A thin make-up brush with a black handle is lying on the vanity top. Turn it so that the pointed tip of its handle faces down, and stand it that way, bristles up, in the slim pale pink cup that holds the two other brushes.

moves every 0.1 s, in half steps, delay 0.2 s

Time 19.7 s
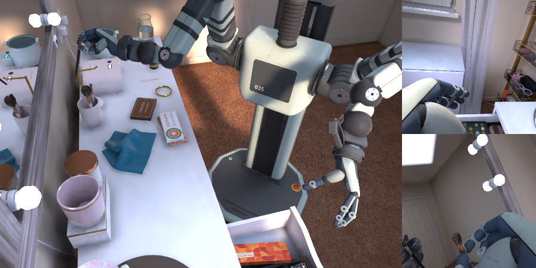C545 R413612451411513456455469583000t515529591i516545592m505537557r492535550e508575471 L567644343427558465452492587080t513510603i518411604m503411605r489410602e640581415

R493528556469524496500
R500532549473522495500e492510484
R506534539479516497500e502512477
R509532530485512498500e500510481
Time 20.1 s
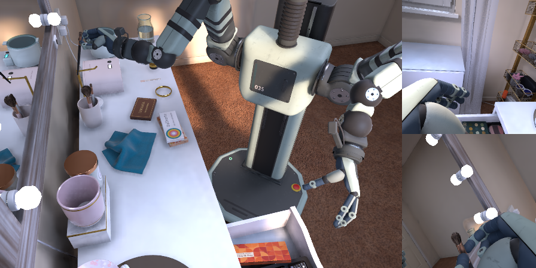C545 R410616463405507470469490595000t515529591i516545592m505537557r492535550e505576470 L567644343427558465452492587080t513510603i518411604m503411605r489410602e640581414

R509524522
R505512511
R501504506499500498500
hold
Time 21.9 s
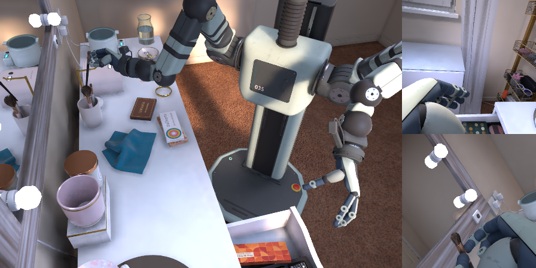C545 R410635467404507472472497596000t515529591i516545592m505537557r492535550e499585460 L568644343427558465452492587080t513510603i518411604m503411605r489410602e640581415

R501536502e500536500 L501534502e498536497
R498546501e498546497 L499546503e497544495
R499552503e496552493 L499552503e496546493
R501550502t500502499i501497497r500500501e496550493 L501552502e496546493
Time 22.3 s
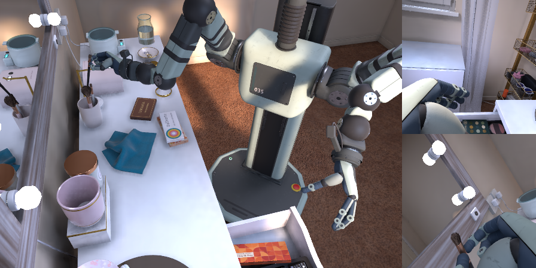C545 R410639467404507472472497596000t515529591i516545592m505537557r492535550e499589460 L568648343427558465452492587080t513510603i518411604m503411605r489410602e640585414

R501544502e498546497 L501544502e498544497
R501542502e500544500 L501540502e499544498
R499540503e501544502 L501538502e500544500
R499542503e500544500 L501540502e497544499
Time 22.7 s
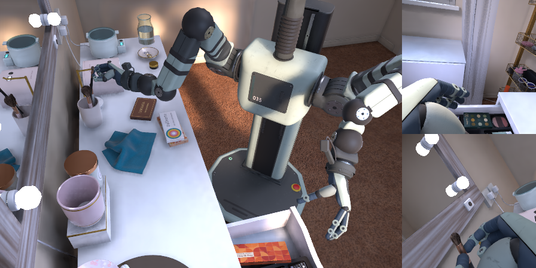C545 R410651467404507472472497596000t515528591i516545591m505537557r492535551e498601459 L567660343427558465452492587080t513510603i518411604m503411605r489410602e640597413

R501542502e500544500 L499542503e499544498
R501544502e499546498 L499544503e498544497
R501542502e500544500 L501542502e498544497
R501536502e502538503 L501534502e499542503
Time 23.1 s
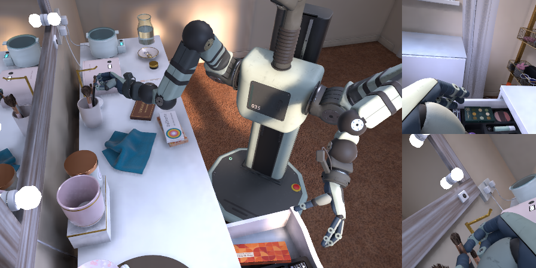C545 R410660467404507472472497596000t515528591i516545591m505537557r492535551e498610459 L567669343427558465452492587080t513510603i518411604m503411605r489410602e640606413

R501522502e505528508 L501520502e500534504
Re503512505
hold
hold
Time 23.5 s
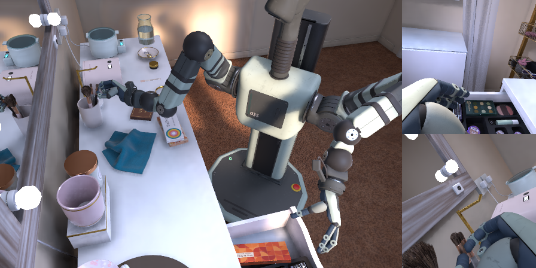C545 R410666467404507472472497596000t515528591i516545591m505537557r492535551e499616460 L567675343427558465452492587080t513510603i518411604m503411605r489410602e640613415

hold
hold
R497506502500498500500
R494512501
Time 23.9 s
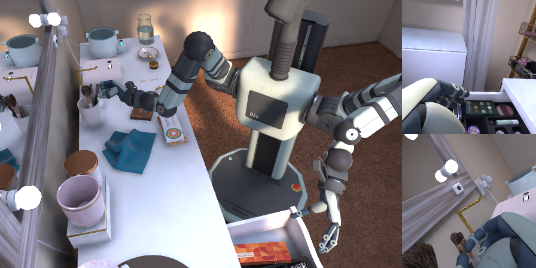C545 R410666467404507472472497596000t515528591i516545591m505537557r492535551e499616460 L567675343427558465452492587080t513510603i518411604m503411605r489410602e640612414

R496514500
R498510501
hold
R499502503
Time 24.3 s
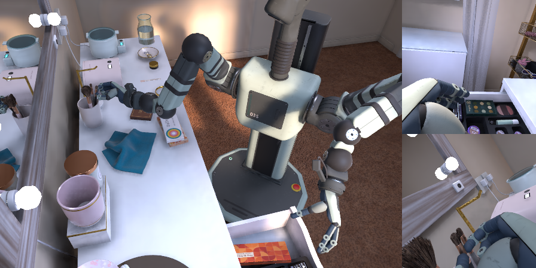C545 R409668467405507471471497596000t515528591i516545591m505537557r492535551e498617459 L567675343427558465452492587080t513510603i518411604m503411605r489410602e640613414

hold
hold
Ri500498499
Rt500501500i500499500
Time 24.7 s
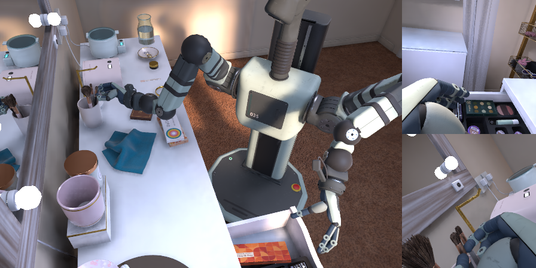C545 R409668467404507471471497596000t515528591i516545591m505537557r492535551e497618459 L568675343427558465452492587080t513510603i518411604m503411605r489410602e640613414

Rt500499500i500501500
hold
R501500502t500499500i500501500
Rt500497500i500505500m500500501r500500501
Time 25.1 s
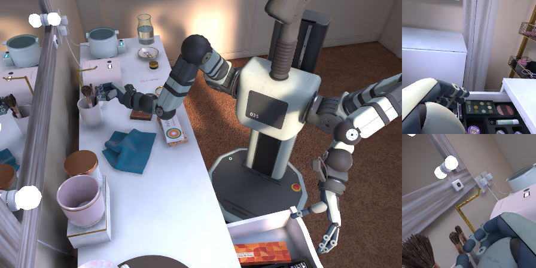C545 R409669467404507471471497596000t515528591i516545591m505537557r492535551e497618459 L568675343427558465452492587080t513510603i518411604m503411605r489410602e640613414

Rt500494501i499509500m500500503r500499503
Rt499492501i498511500m500500504r500499503
Rm500500504r500500503
Rt499498499r500500502
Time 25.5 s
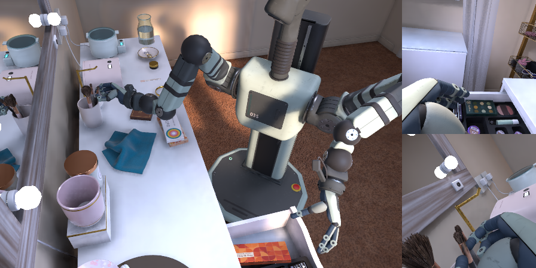C545 R409669467404507471471497596006t515525591i516550591m505537558r492534552e497618459 L568675343427558465452492587080t513510603i518411604m503411605r489410602e640613414

Rt500501499
hold
hold
R508496505
R518490506m500500501
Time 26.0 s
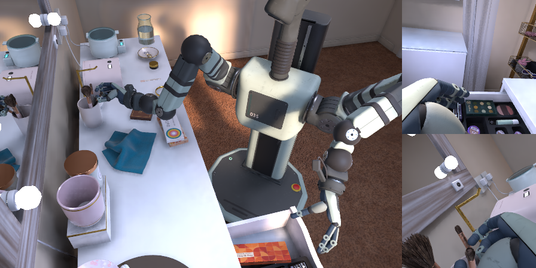C545 R409669467404507471471497596014t514521591i514558591m505537562r492534555e497618459 L568675343427558465452492587080t513510603i518411604m503411605r489410602e640613414

R529484508
R537480510
R546474514
R554466515
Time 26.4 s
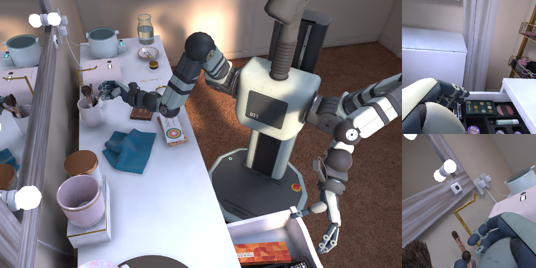C545 R414666468405507471471497596013t514521590i514558591m505537563r492534555e502615460 L568675343427558465452492587080t513510603i518411604m503411605r489410602e640613414

R561456523
R562450527
R550454528
R534464521499500498500e522468562
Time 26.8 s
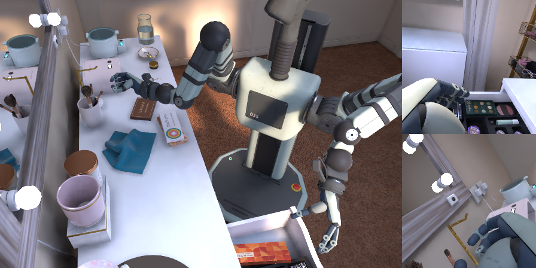C545 R425659471405507471471497596013t514521590i514558591m505537563r492534555e511610464 L568675343427558465452492587080t513510603i518411604m503411605r489410602e640613414

R516478514e495478548 L498500501
Re490492522
hold
hold
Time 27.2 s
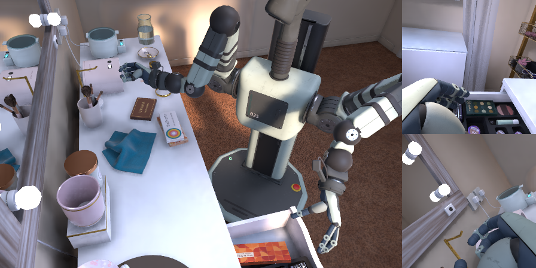C545 R431652475405507471471497596013t514521590i514558591m505537563r492534555e518603476 L568675343427558464452492587080t513510603i518411604m503411605r489410602e640613414

hold
R501500502
hold
hold
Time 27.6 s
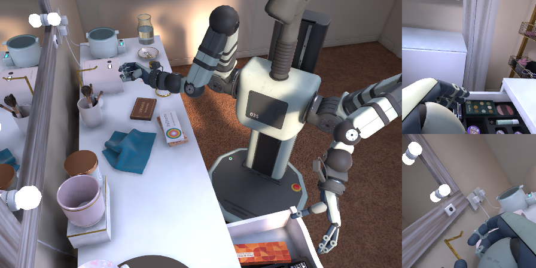C545 R431652475405507471471497596013t514521590i514558591m505537563r492534555e518603476 L567675343427558465452492587080t513510603i518411604m503411605r489410602e640613414

hold
hold
hold
hold
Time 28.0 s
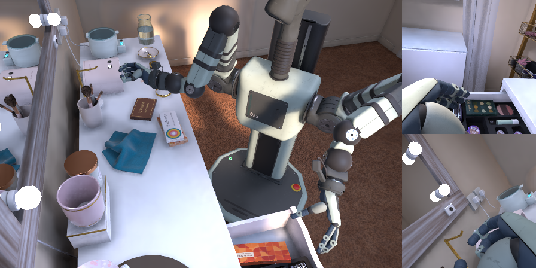C545 R431652475405507471471497596013t514521590i514558591m505537563r492534555e518603476 L567675343427558465452492587080t513510603i518411604m503411605r489410602e640613414

hold
hold
hold
hold
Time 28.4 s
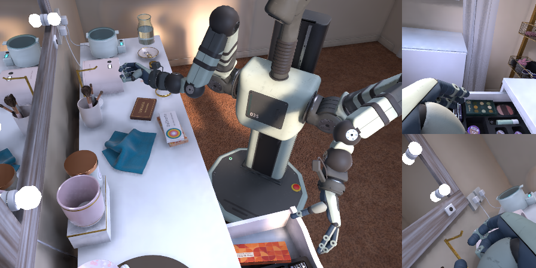C545 R431652475405507471471497596013t514521590i514558591m505537563r492534555e518603476 L567675343427558465452492587080t513510603i518411604m503411605r489410602e640613414

done
